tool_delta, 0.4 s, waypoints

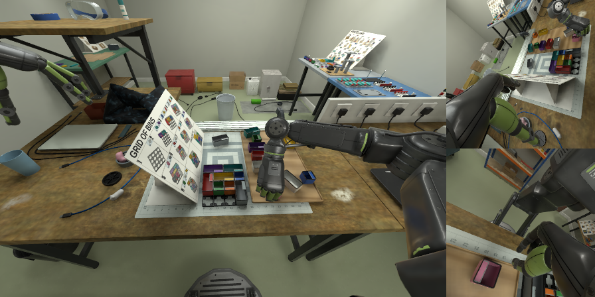R 159 460 254, -1 100 0, -17 0 -99, 4, tips 15 33 124, 16 60 126, 6 44 74, -10 41 66, -21 39 60. L -350 152 278, 0 100 0, -69 0 -72, 96, tips 15 12 123, 21 -106 124, 4 -106 125, -13 -107 122, -28 -104 102. Base. Camera 539, 0 69 72, 100 0 0

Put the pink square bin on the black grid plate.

R530472502499501501499t500500500i500500500m500499499r500500499l500500500 L501500500500500500500 B500500500
